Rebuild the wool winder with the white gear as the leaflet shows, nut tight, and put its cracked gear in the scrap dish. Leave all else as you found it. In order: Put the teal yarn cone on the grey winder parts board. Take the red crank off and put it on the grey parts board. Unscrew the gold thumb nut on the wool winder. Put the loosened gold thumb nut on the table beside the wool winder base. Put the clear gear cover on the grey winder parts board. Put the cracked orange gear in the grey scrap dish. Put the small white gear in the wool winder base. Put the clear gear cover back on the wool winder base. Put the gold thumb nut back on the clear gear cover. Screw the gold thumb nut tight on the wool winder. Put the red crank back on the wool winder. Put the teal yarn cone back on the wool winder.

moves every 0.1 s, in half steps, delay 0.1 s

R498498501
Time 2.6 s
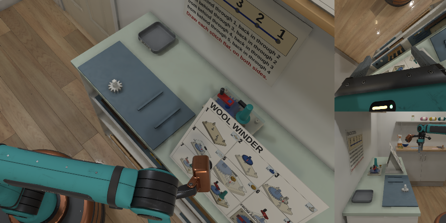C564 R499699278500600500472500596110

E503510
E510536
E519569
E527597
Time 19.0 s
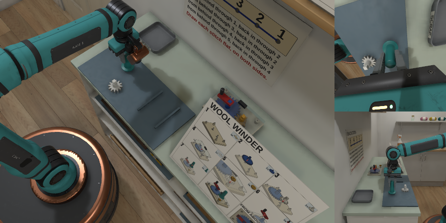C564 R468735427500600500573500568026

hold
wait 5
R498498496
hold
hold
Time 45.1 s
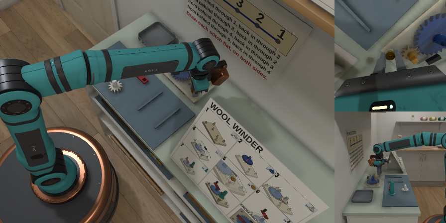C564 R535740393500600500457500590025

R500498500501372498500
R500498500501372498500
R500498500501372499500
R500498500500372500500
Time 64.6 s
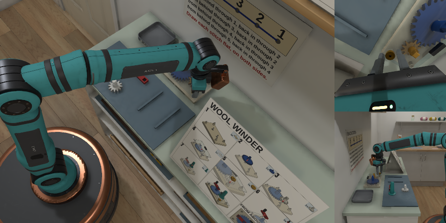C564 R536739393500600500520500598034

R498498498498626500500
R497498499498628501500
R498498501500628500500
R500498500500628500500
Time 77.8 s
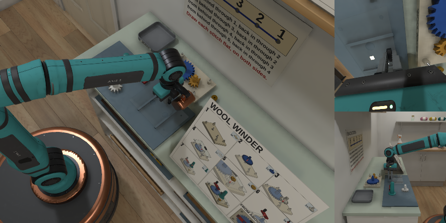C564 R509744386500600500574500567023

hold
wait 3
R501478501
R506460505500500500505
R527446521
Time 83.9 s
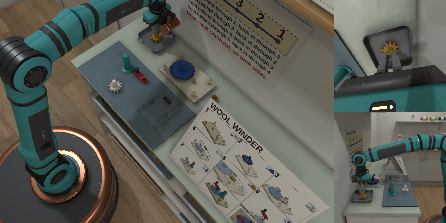C564 R498740468500600500575500566012

hold
hold
R500500497500500500520
hold
hold
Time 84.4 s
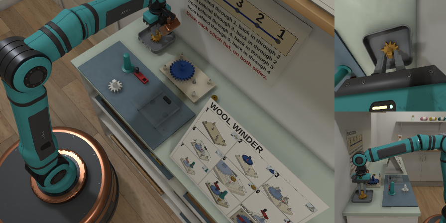C564 R498741468500600500575500566031

hold
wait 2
R499478499
R497458497
R492440488
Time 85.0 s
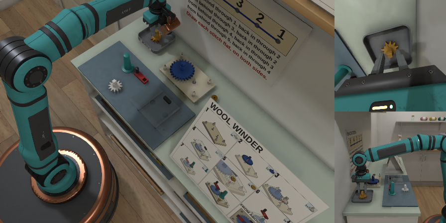C564 R498738468500600500575500566032

R483438474
R463446443
R444456413
R431464391
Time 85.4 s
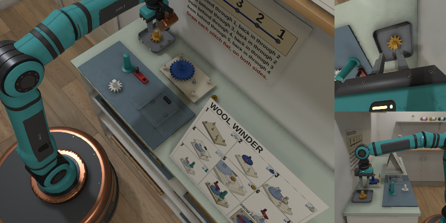C564 R492728459500600500575500566032

R429466384500498500500
R429470384
R429472384
R427480384
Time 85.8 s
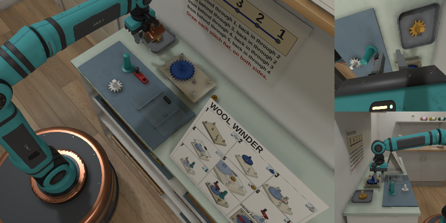C564 R481724441500600501574499567032

R427490383
R426500382
R427508383
R429524388
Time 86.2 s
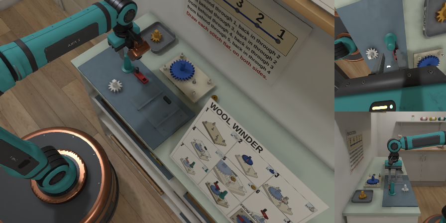C564 R466723417500600501574499567032

R434540400
R452550427
R471548458
R488532481
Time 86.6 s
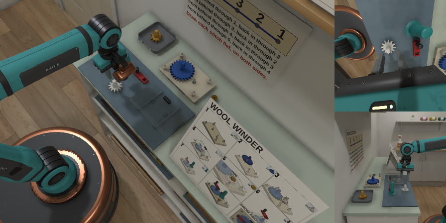C564 R457731403500600501574499567032

hold
hold
hold
R500510500500498500500
R503522500
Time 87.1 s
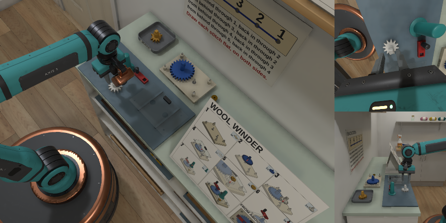C564 R457733402500600500574500567032

R503530500
R503530500
hold
R499508499
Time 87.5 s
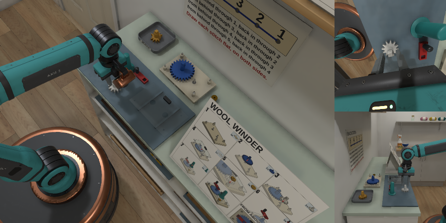C564 R457738402500600500574500568032

R499500499
R499498499500500500468
hold
hold
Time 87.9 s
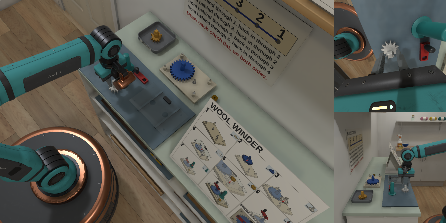C564 R458739402500600500574500568015

hold
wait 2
R500480500
R506460500
R528442502
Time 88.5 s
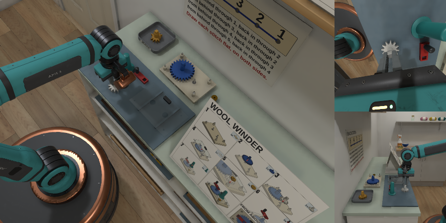C564 R458737402500600500574500568012

R557436503
R591440507
R615446508
R629458510
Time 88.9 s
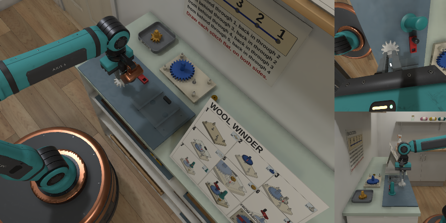C564 R469726403499600500574500568012

R635468510
R635474510
R638478510
R638480510
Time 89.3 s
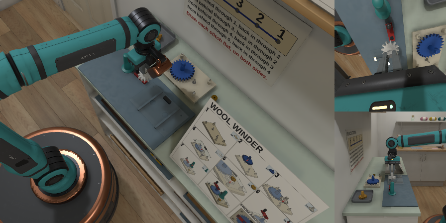C564 R494721405499600500574501568012

R639484511
R638490512
R635500510
R624524510
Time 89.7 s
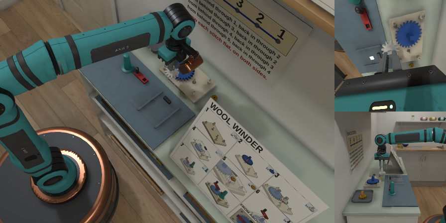C564 R519718408499600500574501568012

R605544507
R567550504
R530542500500502497500
R504526498
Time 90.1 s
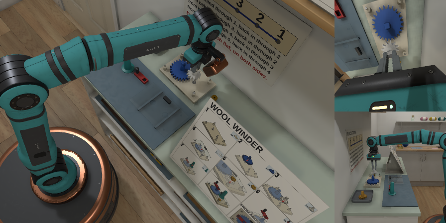C564 R537726409499600500574501568012

R499518499
hold
R499504499
hold
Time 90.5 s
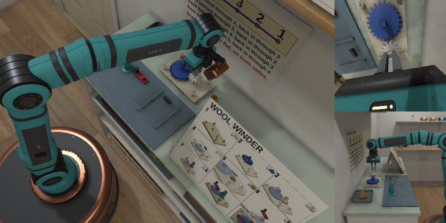C564 R537729409500600500574500567012

hold
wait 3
R499500499500498500500
R499504499
R499508499
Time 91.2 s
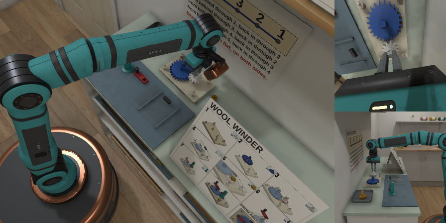C564 R537730409500600500574500568012

R497510500
R497510497
R497510497
R499510499
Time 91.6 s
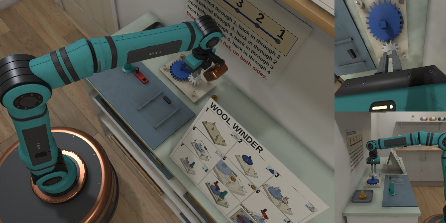C564 R537732409500600500574500568012

R499510499
R499510499
R499512499
R499512499
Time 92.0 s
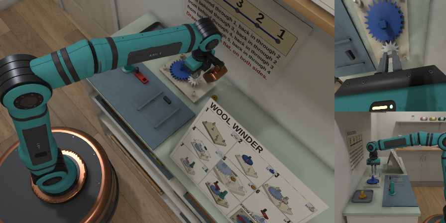C564 R537735409500600500574500568012

R499512499
R499510499
hold
hold
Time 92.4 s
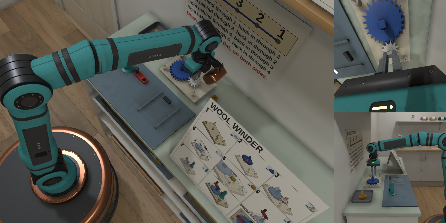C564 R537736409500600500574500568012

R497502500500500500520
R497500500
hold
hold
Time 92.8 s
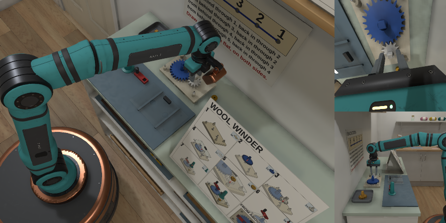C564 R537737409500600500574500568032

hold
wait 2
R499476499
R496458496500500500503
R478448483
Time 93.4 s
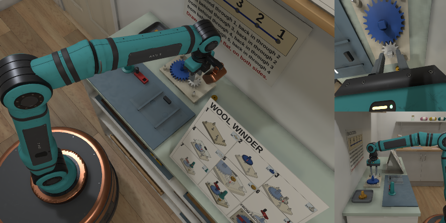C564 R537733409500600500574500568033

R459458465500500500497
R430484441
R406508425
R391526414
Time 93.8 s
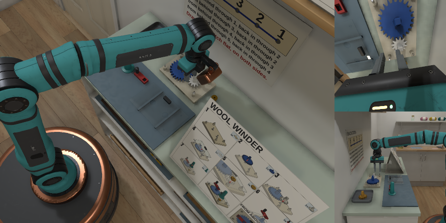C564 R526730400500600500574500568030

R392530414
R416538431
R446540456
R476530478
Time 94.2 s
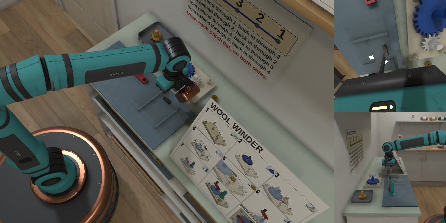C564 R510737387500600500574500568030

hold
R497500497
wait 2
R499508499500502500500
R499520499
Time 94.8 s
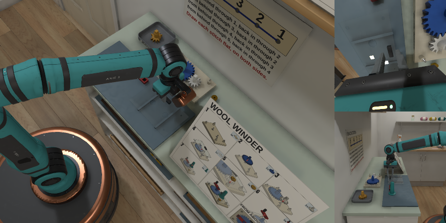C564 R509739386500600500574500568030

R500528497
R500526497
R500516497
hold
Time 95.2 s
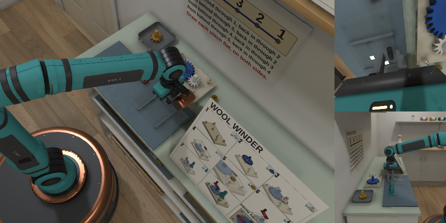C564 R510743386500600500574500567030

hold
R497498500500500500470
hold
hold
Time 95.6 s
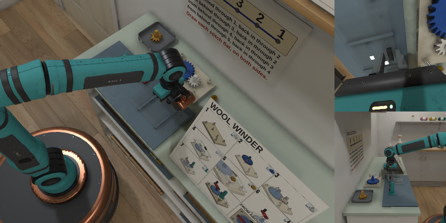C564 R509744386500600500574500567013

hold
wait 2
R500480500
R503462506
R515444522
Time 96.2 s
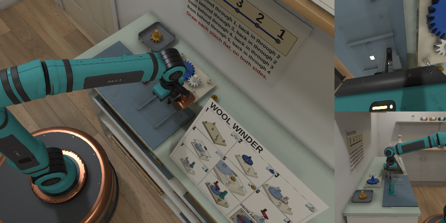C564 R510743386500600500574500567012

R530438541
R552440565
R565444580
R574452594
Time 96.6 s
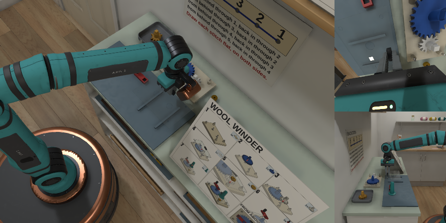C564 R516732394500600500574500567012

R576456598
R576464601
R575476600501502499500
R564500587
